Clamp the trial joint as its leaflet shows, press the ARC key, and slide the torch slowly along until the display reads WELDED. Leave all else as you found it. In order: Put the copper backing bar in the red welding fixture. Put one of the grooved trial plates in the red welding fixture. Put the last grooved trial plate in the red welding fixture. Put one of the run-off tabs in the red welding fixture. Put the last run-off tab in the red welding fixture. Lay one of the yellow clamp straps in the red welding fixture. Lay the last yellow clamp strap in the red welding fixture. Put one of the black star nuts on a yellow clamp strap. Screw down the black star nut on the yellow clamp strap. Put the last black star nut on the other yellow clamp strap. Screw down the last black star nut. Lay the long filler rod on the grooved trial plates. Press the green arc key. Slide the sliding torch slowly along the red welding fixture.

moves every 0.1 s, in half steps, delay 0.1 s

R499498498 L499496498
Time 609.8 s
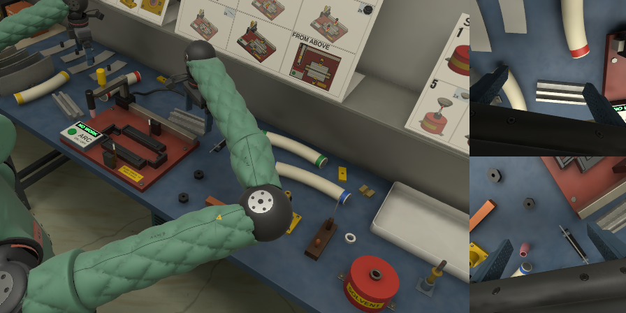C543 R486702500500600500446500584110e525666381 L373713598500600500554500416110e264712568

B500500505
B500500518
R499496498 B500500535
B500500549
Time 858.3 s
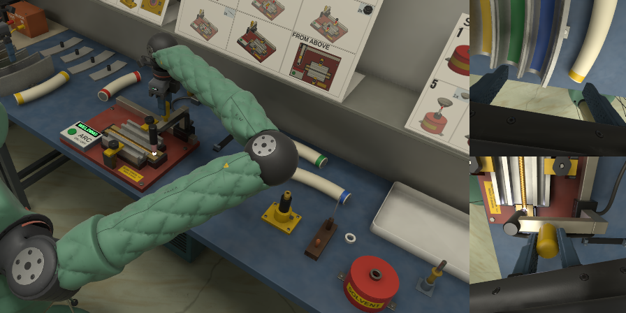C543 R459703511500600500533500594027e528650404 L301713592500600500580500439110e208712526

R503498495
R503498495
R505498495
hold
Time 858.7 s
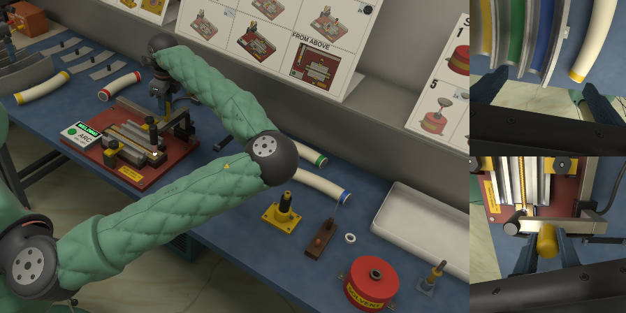C543 R460703510500600500533500594027e529650404 L301713592500600500580500439110e208712526

R505498495
hold
R505498495
hold
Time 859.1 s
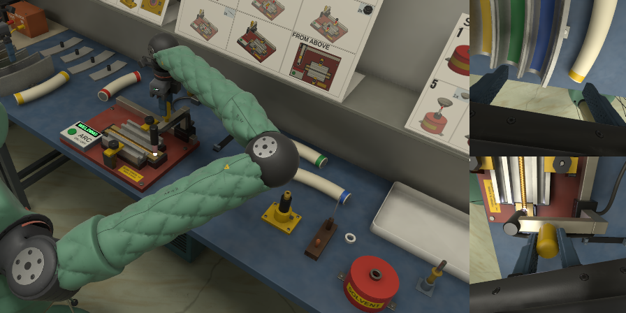C543 R460703510500600500533500594027e529650403 L301713592500600500580500439110e208712526

R505498495
hold
R505498495
hold
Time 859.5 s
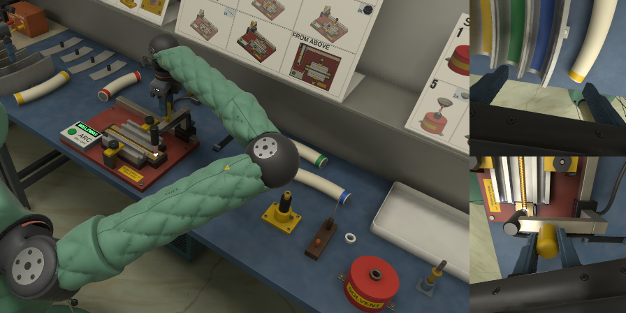C543 R461703510500600500533500594027e529650403 L301713592500600500580500439110e208712526

R505498495
hold
R505498495
hold
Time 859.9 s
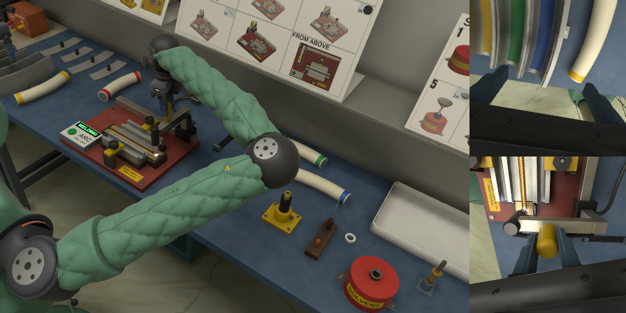C543 R461703510500600500533500594027e529650403 L301713592500600500580500439110e208712526

R505498495
R505498495
R505498495
R505498495
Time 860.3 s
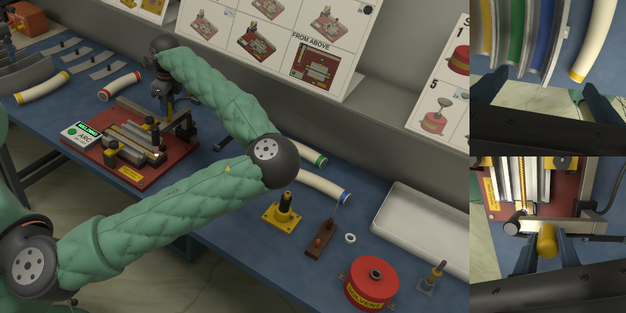C543 R461703509500600500533500594027e529651402 L301713592500600500579500439110e208712526

R505498495
R505498495
R505498495
R505498495
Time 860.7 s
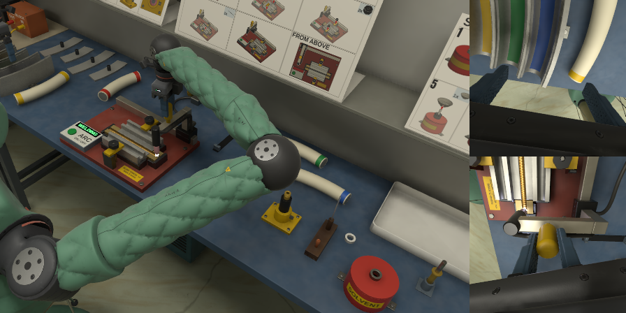C543 R462703509500600500533500594027e529651402 L301713592500600500580500439110e208712526

R505498495
R505498495
R505498495
R505498495e497496505
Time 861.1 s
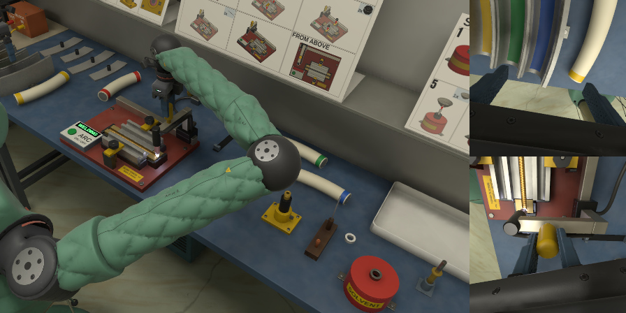C543 R462703509500600500533500594027e530651401 L301713592500600500579500439110e208712526

R505498495
R505498495
hold
hold
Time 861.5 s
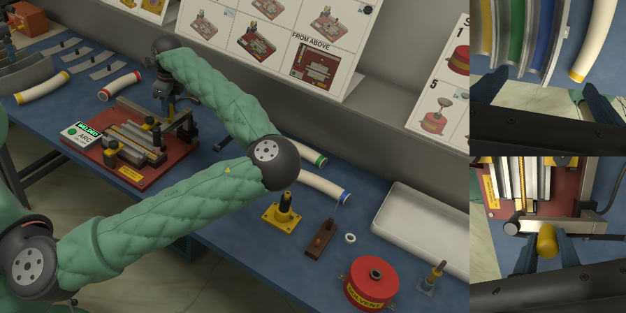C543 R462703509500600500533500594028e529650401 L301713592500600500579500439110e208712526

hold
R503498497500500500528
hold
hold
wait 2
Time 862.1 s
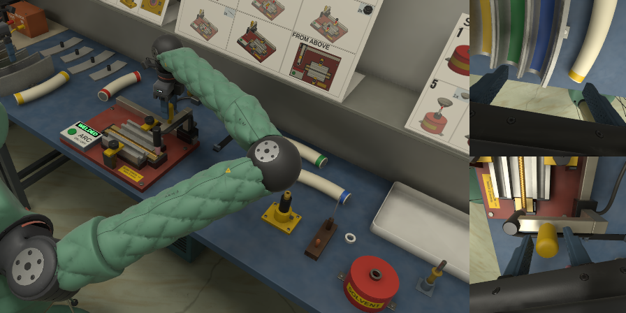C543 R463704508500600500533500594056e530650400 L301713592500600500579500439110e209712526

hold
R499484496
R499460496
R500438494
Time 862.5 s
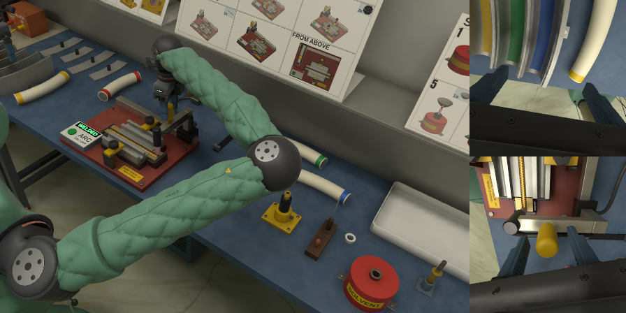C543 R463702508500600500533500594056e529649400 L301713592500600500580500439110e208712526

R497426489e485472500
R490434466
R480454433
R474476409e507494448
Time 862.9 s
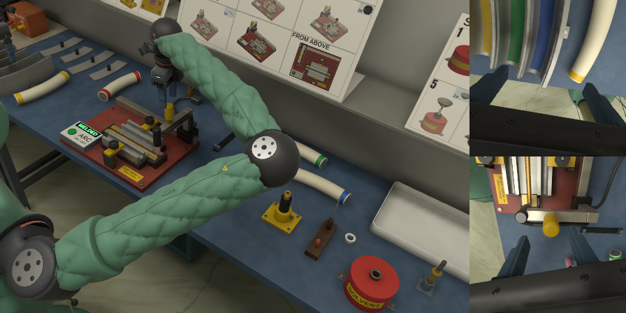C543 R461688504500600500533500594056e528644394 L301713592500600500579500439110e208712526

R471484397e507494442
R471486404e505496448
R476490424e504500462
R485494453
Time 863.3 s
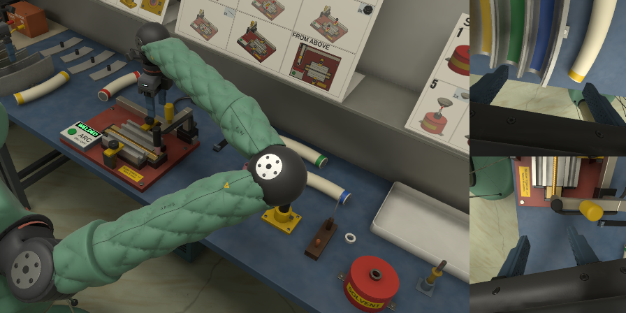C543 R455685483500600500533500594056e529643382 L301712592500600500580500439110e208712526

R493498478
hold
hold
hold
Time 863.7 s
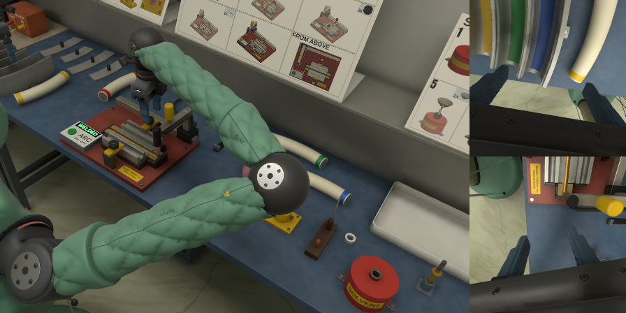C543 R454685481500600500533500594056e529643380 L301713592500600500580500439110e209712526

hold
hold
R501496496
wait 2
R499498496
hold
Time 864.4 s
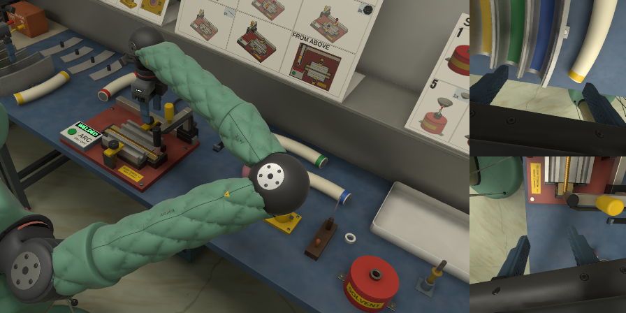C543 R454685481500600500533500594056e529643380 L301713592500600500579500439110e208712526

hold
hold
hold
hold
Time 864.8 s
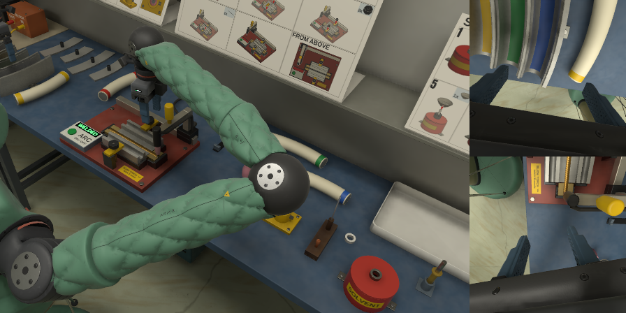C543 R454685480500600500533500594056e529643380 L301713592500600500580500439110e208712526

hold
hold
hold
hold
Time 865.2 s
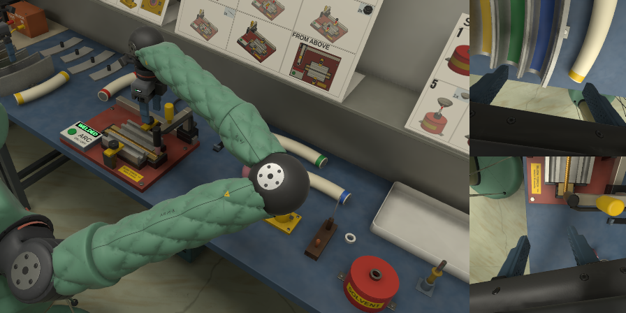C543 R454685481500600500533500594056e529643380 L301713592500600500579500439110e208712526

done
